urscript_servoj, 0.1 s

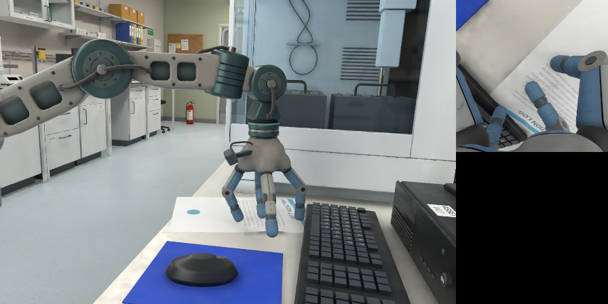R joints 28 -6 56 45 2 78 -82, 704 -274 788, 3 -2 -100, 52 85 0, 106, tips 0 -125 136, 47 0 157, 0 -1 150, -75 0 158. Torso joints 435. Camera 235 -830 1065, 55 81 -20, 83 -56 4
servoj([0.4803, -0.1117, 0.9697, 0.7792, 0.0415, 1.3540, -1.4302])
rq_move(87)
set_thumb([0.000, -0.125, 0.136])
set_index([0.047, 0.000, 0.157])
set_middle([0.000, -0.001, 0.150])
set_ring([-0.075, 0.000, 0.158])
set_torso([0.435])

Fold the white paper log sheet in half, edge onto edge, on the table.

servoj([0.4841, -0.1166, 0.9706, 0.8134, 0.0378, 1.3154, -1.4249])
set_thumb([0.000, -0.126, 0.136])
